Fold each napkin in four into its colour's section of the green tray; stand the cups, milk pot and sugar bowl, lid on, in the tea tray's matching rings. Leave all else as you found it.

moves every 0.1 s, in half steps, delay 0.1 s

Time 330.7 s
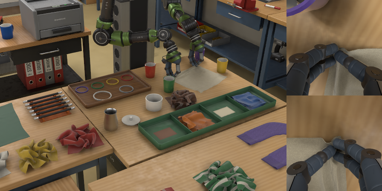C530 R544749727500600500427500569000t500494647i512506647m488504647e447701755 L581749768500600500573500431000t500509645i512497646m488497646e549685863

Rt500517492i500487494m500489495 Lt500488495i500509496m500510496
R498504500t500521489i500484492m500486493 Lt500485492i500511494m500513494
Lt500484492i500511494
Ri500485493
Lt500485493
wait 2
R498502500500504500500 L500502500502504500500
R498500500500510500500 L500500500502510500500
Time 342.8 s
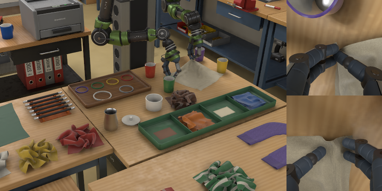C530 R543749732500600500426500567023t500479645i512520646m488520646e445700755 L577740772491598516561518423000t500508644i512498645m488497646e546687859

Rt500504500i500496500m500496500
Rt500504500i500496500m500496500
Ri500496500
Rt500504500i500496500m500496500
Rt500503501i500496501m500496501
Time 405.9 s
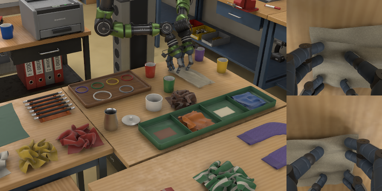C530 R549748746507600505439500580032t500475645i512524647m488524647e448684750 L564748756494600496553500415032t500525646i512476647m488475647e566673857

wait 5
L498500498
hold
hold
L500500500
hold
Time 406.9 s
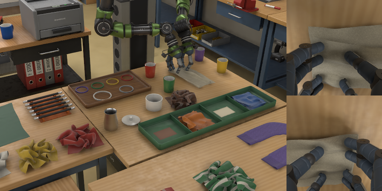C530 R549748746507600505439500580032t500475645i512524647m488524647e448684750 L564748755494600496553500415032t500525646i512476647m488475647e566673856

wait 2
R498502500 L498502500
R500504500 L498506500
R500508500 L498508500
R500508500 L498508500
R500508500 L500510500
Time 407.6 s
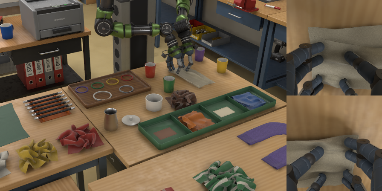C530 R549749746507600505439500580032t500475645i512524647m488524647e448684750 L563749755494600496553500415032t500525646i512476647m488475647e566673856

R500508500
R500508500 L500506500
Ri500501500 L500506500498500502500i500499501
hold
hold
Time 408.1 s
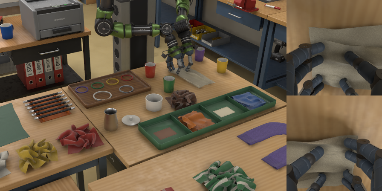C530 R549749746507600505439500580032t500475645i512523646m488524647e449684750 L563749756494600496553500415032t500525646i512477646m488476647e566674856

Ri500502501
Li500498501
Ri500502502
Li500498502
Rt500504501i500499502m500495500 Lt500496500i500502502m500505500
Rt500505500i500497501 Lt500495500i500503501m500506500
R498504500i500496501m500494500 Lt500495500i500504501
Rt500506500i500496501m500494500 Lt500495500i500504501m500506500
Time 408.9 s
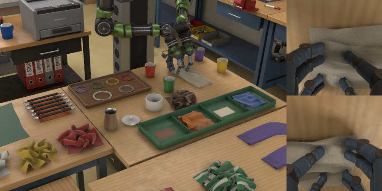C530 R549749746507600505439500580029t500476646i512523646m488523647e449684750 L563749756493600496553500415029t500523646i512477646m488477647e566673856

R500506498t500505500i500496501m500494500 Lt500495500i500504501m500506500
R500506498t500505500i500496501m500494500 Lt500495500i500504501m500506500
Rt500506500i500496501m500494500 Lt500495500i500504501m500506500
Rt500506500i500496501m500494500 Lt500495500i500504501m500506500
Rt500505500i500495501m500494500 Lt500495500i500504501m500506500
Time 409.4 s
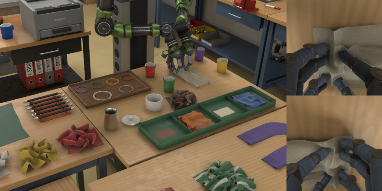C530 R549749747507600505439500580014t500484646i512517646m488514647e449684750 L563749756493600496553500415014t500515646i512483646m488486647e566674856

Rt500506500i500495500m500494500 L502508498t500495500i500504501m500506500
Rt500506500i500499500m500494500 Lt500495500i500504501m500506500
R498506498t500506499m500494499 Lt500495500i500504501m500506500
Rt500507499i500502500m500494499 Lt500494500i500504501m500507500
R498506498t500507499m500494499 Lt500494499i500499500m500507499
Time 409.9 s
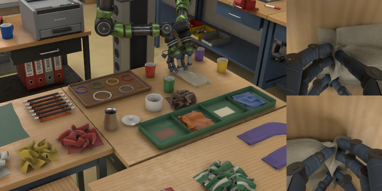C530 R549749747508600505439501580001t500491646i512514646m488506647e449684750 L563749755493600495553500415001t500510646i512489646m488493648e566674856

Rt500502499i500499500m500498499 L500508502t500495498i500502500m500505498
Rt500505497i500495499m500495498 Lt500491496i500505498m500509496
Rt500509495i500492498m500492496 L500508502t500489495i500508498m500510495
hold
hold
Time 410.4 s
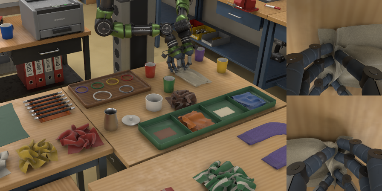C530 R549749746508600505439501580000t500493646i512512646m488505647e449684750 L563749755493600495553500415000t500508646i512490646m488494648e566673856

Rt500511495i500494498m500490496 Lt500487494i500508497m500512495
Rt500516492i500491496m500486494 L502506500t500482491i500512495m500516493
Rt500518491i500490496m500485493 Lt500481490i500513495m500517492
Ri500490496 L502504500
Lt500481490i500512495
hold
R496504500
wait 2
R496500500500504502500 L502500502
R496494500500506502500 L502494502500502498500
